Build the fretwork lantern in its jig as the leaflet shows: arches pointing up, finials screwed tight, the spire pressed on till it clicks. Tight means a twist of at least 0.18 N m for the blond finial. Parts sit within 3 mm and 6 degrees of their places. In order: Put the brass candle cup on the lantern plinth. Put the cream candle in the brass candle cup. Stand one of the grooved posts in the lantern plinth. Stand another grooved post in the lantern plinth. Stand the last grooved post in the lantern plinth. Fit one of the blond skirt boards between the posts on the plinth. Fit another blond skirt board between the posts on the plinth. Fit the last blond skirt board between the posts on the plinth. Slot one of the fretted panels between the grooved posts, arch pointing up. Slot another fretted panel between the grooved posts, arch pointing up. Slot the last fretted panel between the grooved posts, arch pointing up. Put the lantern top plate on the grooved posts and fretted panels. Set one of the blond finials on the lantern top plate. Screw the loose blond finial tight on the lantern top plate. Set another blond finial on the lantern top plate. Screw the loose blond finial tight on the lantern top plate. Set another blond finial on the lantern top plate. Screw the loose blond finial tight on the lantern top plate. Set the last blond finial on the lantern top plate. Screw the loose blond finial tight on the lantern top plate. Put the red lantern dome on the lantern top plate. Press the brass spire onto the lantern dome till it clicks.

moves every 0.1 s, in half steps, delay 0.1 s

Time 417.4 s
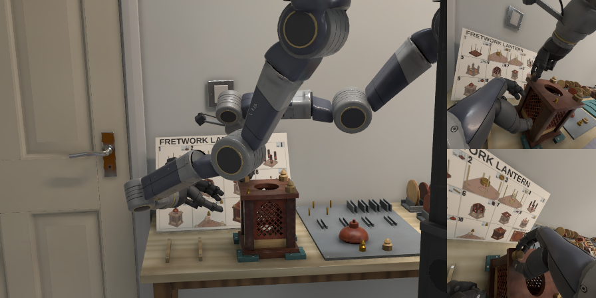C512 R517595616500600499530500595023t516527624i524566625m506564625r490543556l478542551e587549580 L498606592586549514503522402051t515486625i524420626m506420626r490460566l479461559e512558523

R504498498500394500500t500495500i500505500m500507500r500498502l500499501
R501500498500392500500r500498506l501498505
R501500498500392500500r500498505l500498504
R503500500500394503500l501498504
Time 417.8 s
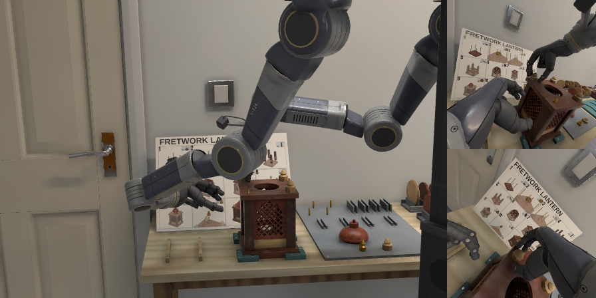C512 R517595616501600500452501588033t515523624i524571625m506571625r490540560l478540554e607560583 L498606592586549514503522402051t515486625i524420626m506420626r490460566l479461559e512558523

R503500500500396503500r500501504l501499504
R503500500499398502500m500500501r500501504l501500504
R503498500499398502500
R503498503499398502500r500500502
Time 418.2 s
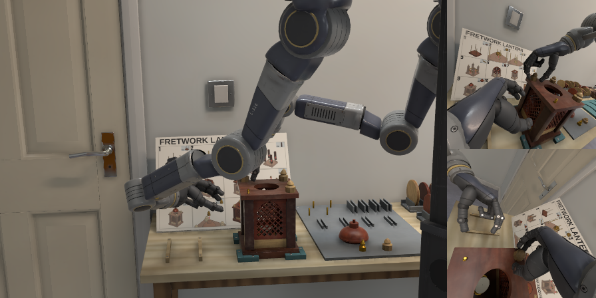C512 R517595615501600500404501529033t515522624i524571625m506571625r490541565l479539559e615561588 L498605592586549514503522402051t515486625i524420626m506420626r490460566l479461559e512558523

R503498503499398502500l500500501
R502498501499398502500r500499501
R502498501497398500500
R502498501498398499500
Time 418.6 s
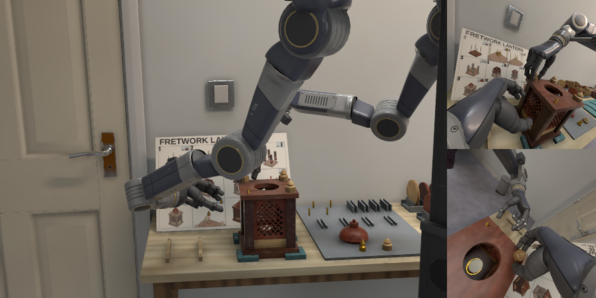C512 R517595616501600501411501455033t515522624i524571625m506571626r490540566l479539560e609551600 L498606593586549513503522402051t515486625i524420626m506420626r490460566l479461559e512558523

R500494500497410500500
R500494497497430500500
R503496497499456502500
hold
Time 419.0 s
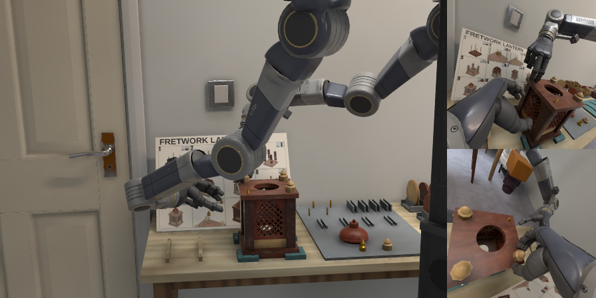C512 R517595616500600500446500416033t515522624i524571625m506571626r490540566l479539560e595537604 L498606592586549513503522402051t515486625i524420626m506420626r490460566l479461559e512558523

R505496497500496500500
hold
hold
R503500500
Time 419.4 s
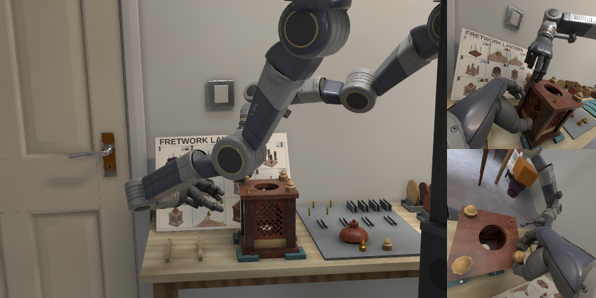C512 R517595616500600500448500415033t515522624i524571625m506571626r490540566l479539560e594536604 L498606592586549513503522402051t515486625i524420626m506420626r490460566l479461559e512558523

Rt500504501i500495500m500494500
hold
Rt500504500i500495500m500494499
Rt499505500i500495500m500494500
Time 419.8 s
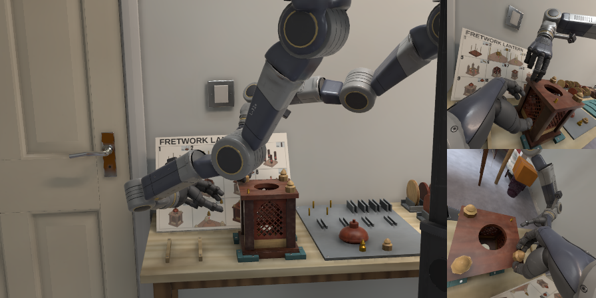C512 R517595616500600500448500415024t516526625i524566625m506565625r490540566l479539560e594536604 L498606592586549514503522402051t515486625i524420626m506420626r490460566l479461559e512558523

R504498498500502500500t499505500i500495500m500495500
Rt499500500i500495500m500501500
R504500498500506500500t501505498i499498499m500497498
R506500500500526500500t501514496i498495498m500493497r500500498l500500498
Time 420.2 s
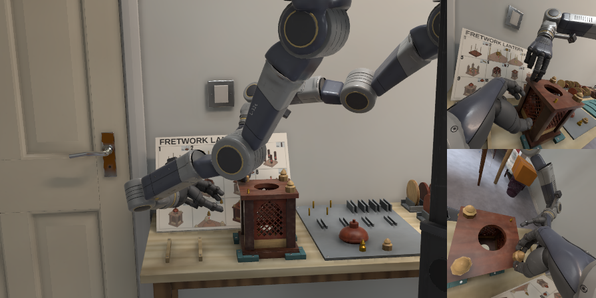C512 R517595616500600500446500416021t515527625i524563626m506564625r490540566l479539560e594537604 L498606592586549514503522402051t515486625i524420626m506420626r490460566l479461559e512558523

R504498501500548500500t502517495i498494498m500491497r500500497l501500497e555544500
R504498498502566501500r500500497
R504498498502578501500i499493498r500500497l501501497
R504498498500582500500t502514496r500500497
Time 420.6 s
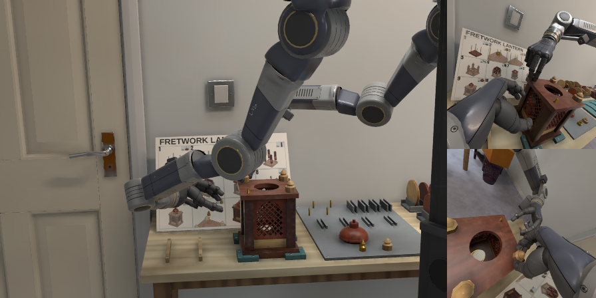C512 R517595616500600500414500449019t515529624i524563625m507564626r490540563l479540556e608549601 L498606592586549513503522402051t515486625i524420626m506420626r490460566l479461559e512558523

R503498497500582500500t502516495i499491497m499490496r500500497l500500498
R503498497500582500500t503518495m499489496r500500497l500500498
R504498498500582500500t503520494i498490497m499488495l500500498
R504498498500584500500r500501497l500501498
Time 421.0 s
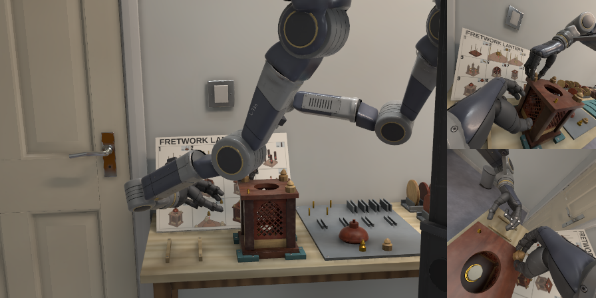C512 R517595616500600500400500508018t515530624i524563625m506563626r490540559l479540553e616558593 L498606592586549513503522402051t515486625i524420626m506420626r490460566l479461559e512558523

R504498498500584500500l500501498
R503498500501582498500
R503498500501582498500
R504500498501582498500i499489496r500501499l500501499
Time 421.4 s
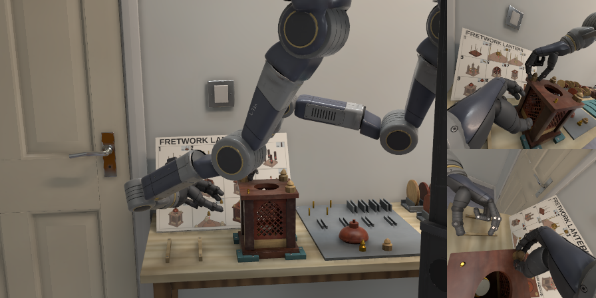C512 R517595616500600500424500565018t515530624i523564626m506563625r490541557l478541552e613561585 L498606592586549513503522402051t515486625i524420626m506420626r490460566l479461559e512558523

R504500498500584500500
R501498498498584499500
R501498498500582497500r500502499
R504498498501582498500e429462497
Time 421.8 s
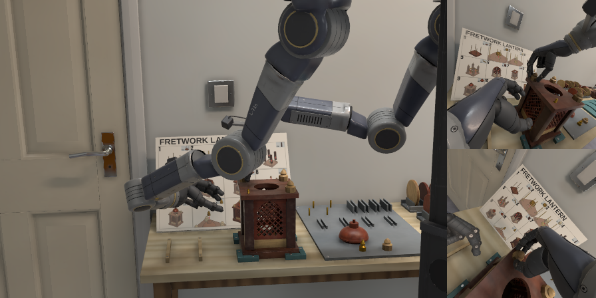C512 R517595616500600500476500597018t515530624i524563625m506562625r490542556l478542551e601558583 L498606592586549513503522402051t515486625i524420626m506420626r490460566l479461559e512558523

R504498498500582500500
R503498500500582500500
R501498498500580500500
R503498497500572500500
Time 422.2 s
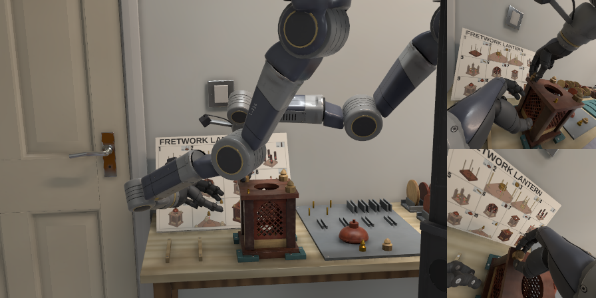C512 R517595616500600500536500593018t515530624i524563625m506562625r490543556l478542551e585547580 L498606592586549513503522402051t515486625i524420626m506420626r490460566l479461559e512558523

R504498498500556500500
R504498498500532500500
hold
hold
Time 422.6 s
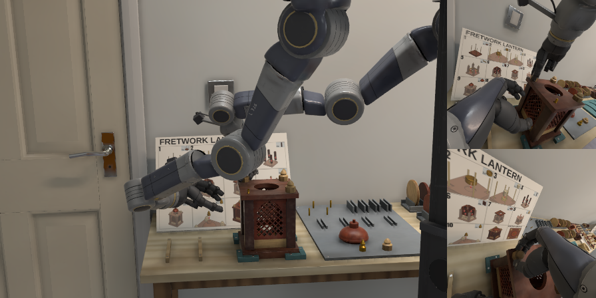C512 R517595616500600500560500580018t515530624i524563625m506562625r490543556l478542551e578540578 L498606593586549513503522402051t515486625i524420626m506420626r490460566l479461559e512558523

Rt501519494m500491496
Rt500509498i499495499m500496499
R504500498500496500500t500499500i500501500m500501500
R503500500500478500500t500498500i500502500m500502500
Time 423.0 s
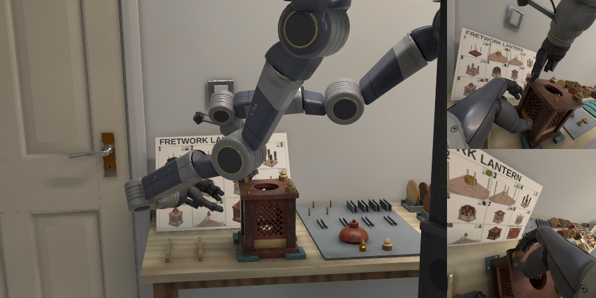C512 R517595616500600500559500581019t516529624i525564625m506563626r490543556l478542551e578540578 L498606592586549513503522402051t515486625i524420626m506420626r490460566l479461559e512558523

R504500501500454500500t500497500i500502500m500502500
R504498501499424502500t500497500i500503500m500503500
R504498501499404502500t500495500i500506500m500507500r500498502l500499502
R504498498500396500500i499505500r500499504l500499503e596558523
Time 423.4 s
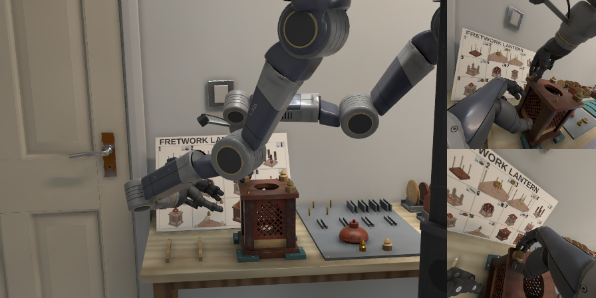C512 R517595616500600499511501599027t515525624i525568625m506567625r490543556l478542551e592553581 L498606592586549514503522402051t515486625i524420626m506420626r490460566l479461559e512558523

R503498497502392501500r500498507l501498506
R503500497502392501500l501499504
R503500500500394500500r500500504l500500503
R503498500499396502500r500500502l500500502
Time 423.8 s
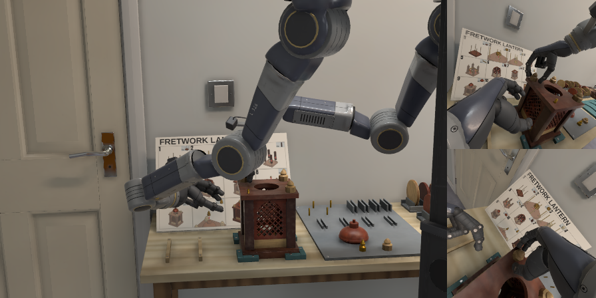C512 R517595616501600500436501577034t515523624i524571625m506571625r490541563l478540557e610561585 L498605592586549514503522402051t515486625i524420626m506420626r490460566l479461559e512558523

R502498501499396502500m501500500r500500502
R503498503499398502500e522484545
R503498503499398502500r500500502l500500501
R503498503499398502500r500499501
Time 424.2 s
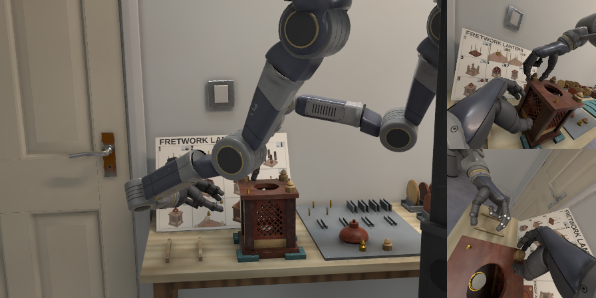C512 R517595616501600500401501510034t515522624i524571625m507571625r490541565l478540558e616558593 L498606592586549514503522402051t515486625i524420626m506420626r490460566l479461559e512558523

R502498501499398502500
R502498501497398500500l501499501
R503496500498398499500
R501494498499410502500
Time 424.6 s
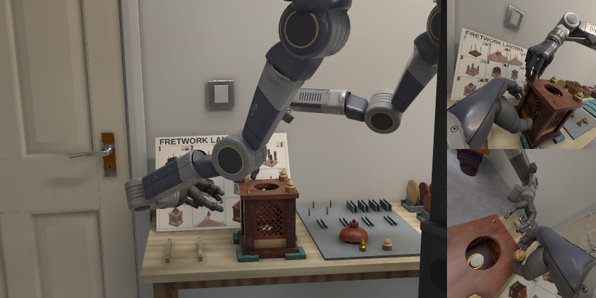C512 R517595616501600501421501438034t515522624i524571625m507571625r490540566l479539560e605546603 L498606593586549513503522402051t515486625i524420626m506420626r490460566l479461559e512558523

R500496497499430502500
R501496496499456502500
hold
hold
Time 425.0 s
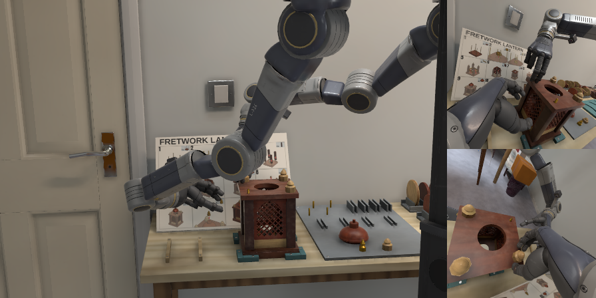C512 R517595616500600500448500415034t515522624i524571625m507571625r490540566l479539560e595536604 L498606592586549513503522402051t515486625i524420626m506420626r490460566l479461559e512558523

R506498500500500500500
hold
Rt500501500i500499500m500499500
Rt500505500i500495500m500495500
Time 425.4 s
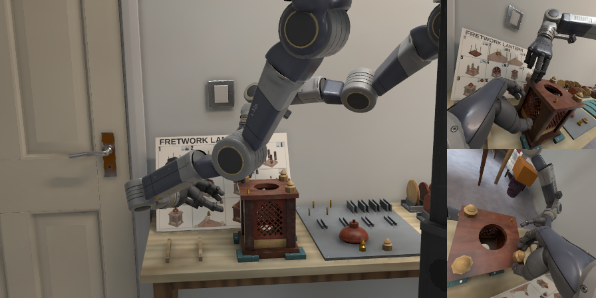C512 R517595616500600500448500415033t515523624i524571625m507571625r490540566l479539560e594536604 L498606592586549513503522402051t515486625i524420626m506420626r490460566l479461559e512558523

Rm500495500
Rt500504500i500495500m500494500
Rt500504500i500495500m500494500
Rt500504500i500495500m500494500
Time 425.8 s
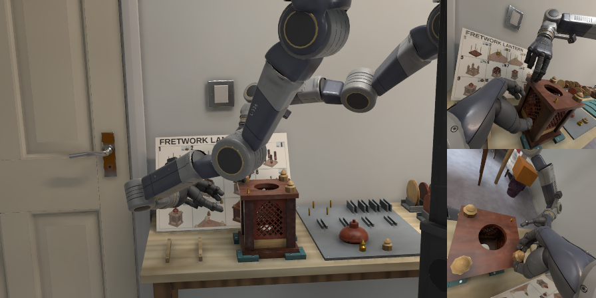C512 R517595616500600500448500415022t515527624i524565626m507565626r490540566l479539560e594536604 L498606592586549513503522402051t515486625i524420626m506420626r490460566l479461559e512558523

R504498498500502500500t500499500i500495500m500499500
R504498498500516500500t500506498i499498499m499497498
R504500501500538500500t501515496i499495498m499493497r500501498l500500498
R504498501500560500500t502520494i499493497m499491496r500500497
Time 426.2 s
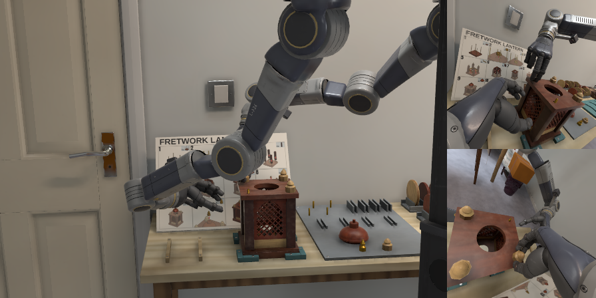C512 R517595616500600500436500423019t515528624i524563625m506563625r490540565l479539559e599541604 L498606592586549514503522402051t515486625i524420626m506420626r490460566l479461559e512558523

R504498498500574500500t502515496i499493498m500493497l501500497
R504498498500580500500i499492498m500492497r500500497
R504498498500582500500t503515496r500500497l501501497
R504498498500582500500t503517495i498490497m500490496e541540467
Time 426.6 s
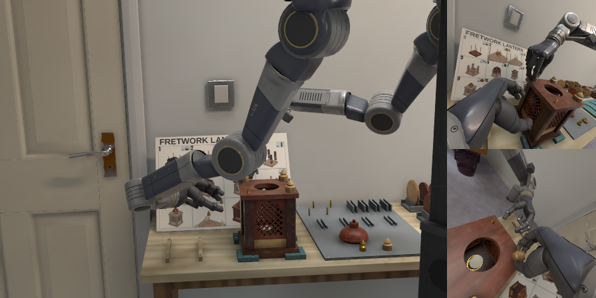C512 R517595616500600500404500471018t514529624i524563625m506563625r491540561l480539556e612553599 L498606592586549513503522402051t515486625i524420626m506420626r490460566l479461559e512558523

R503498497500582500500t503520494i498489497r500500497l500500498
R503500497500582500500i498489496m499489495l500500498
R504498498500582500500r499501497l500500498
R504498498501582498500t504520493l500501498
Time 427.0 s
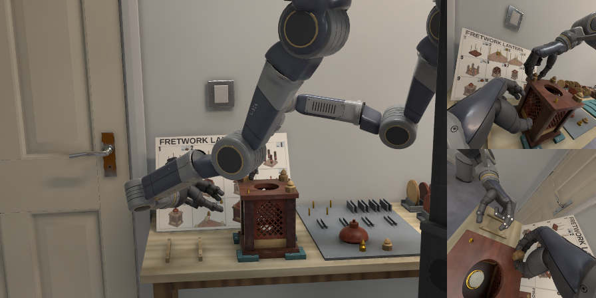C512 R517595616499600499405500531018t514530624i524563625m506563625r491540558l479540553e616560590 L498606592586549513503522402051t515486625i524420626m506420626r490460566l479461559e512558523

R501498498501584498500
R501498498501584498500
R504498498501582498500m500490496r500501499l500501499
R504498498501582498500
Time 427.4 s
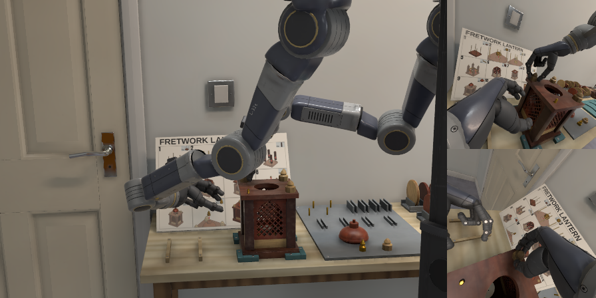C512 R517595616499600500441500581017t515530624i524564625m506563625r490541557l479541552e610561585 L498606592586549513503522402051t515486625i524420626m506420626r490460566l479461559e512558523

R503498500501584498500e436472498
R503498500500584497500i498488496r500502499
R503498500500582500500
R503498500500582500500
